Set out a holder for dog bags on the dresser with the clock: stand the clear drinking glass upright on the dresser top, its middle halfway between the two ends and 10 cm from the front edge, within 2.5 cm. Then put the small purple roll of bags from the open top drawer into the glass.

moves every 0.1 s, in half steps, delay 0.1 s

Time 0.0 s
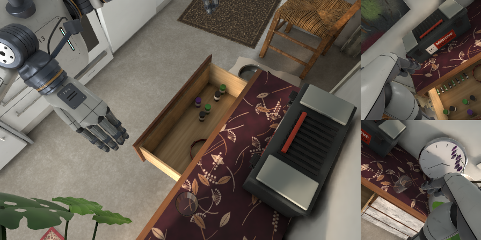C563 R449627309501600502582500443096t515488623i521606624m504606625r487607622l472604602e380611307 L504611397496600501420496559096t515512623i521394624m504394625r487393622l472396602e469616450

hold
R500504500 L500504500
R500514500e500514500 L500514500e500514500
R500526500e500528500 L500526500e500526500
R500538500e500538500 L500538500e500538500
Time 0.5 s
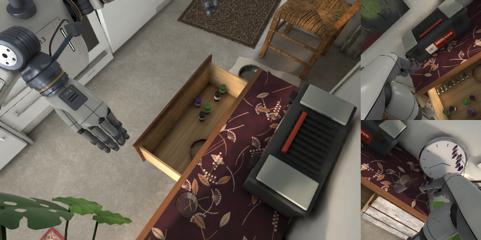C563 R449630309501600502582500443096t515488623i521606624m504606625r487607622l472604602e379614307 L504614397496600501420496559096t515512623i521394624m504394625r487393622l472396602e469619450

R500548500e499544497 L500548500e501546503
R500550500e497546496 L500550500e501548503
R500546500e498544499 L500546500e501544503
R500540500e500540500 L500538500e500540500
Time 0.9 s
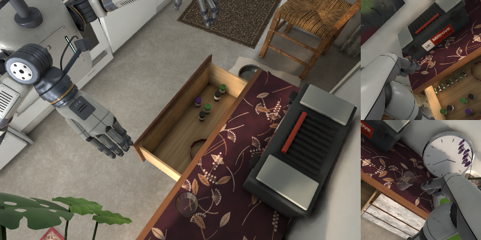C563 R449640309501600502582500443096t515488623i521606624m504606625r487607622l472604602e379624307 L504625397496600501420496559096t515512623i521394624m504394625r487393622l472396602e469629451

R500540500e500540500 L500540500e500540500
R500540500e500540500 L500542500e500542500
R500540500e500540500 L500542500e500542500
R500538500e500538500 L500538500e499538497
